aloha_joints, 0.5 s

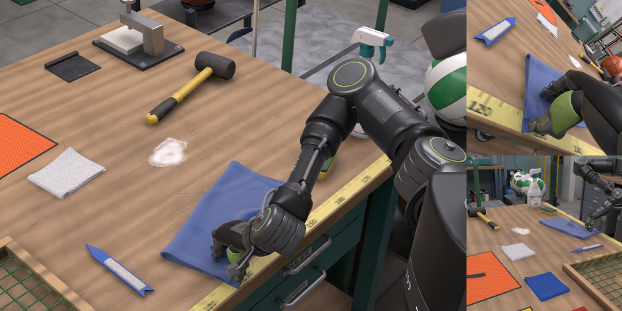R joints 106 79 45 138 -145 -92 126, 372 -260 23, 3 -6 -100, 53 -85 7, 42, tips 16 20 113, 25 76 114, 6 80 114, -11 80 111, -28 80 98. Torso joints 828. Camera 427 651 977, -5 -79 -61, -100 5 2
[1.847, 1.377, 0.794, 2.405, -2.529, -1.606, 2.192, 0.50, 0.016, 0.020, 0.113, 0.025, 0.076, 0.114, 0.006, 0.080, 0.114, -0.011, 0.080, 0.111, -0.028, 0.080, 0.098, 0.828]

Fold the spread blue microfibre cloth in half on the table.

[1.848, 1.381, 0.790, 2.398, -2.546, -1.603, 2.189, 0.26, 0.017, 0.035, 0.110, 0.025, 0.067, 0.113, 0.006, 0.075, 0.114, -0.011, 0.070, 0.111, -0.028, 0.072, 0.099, 0.828]
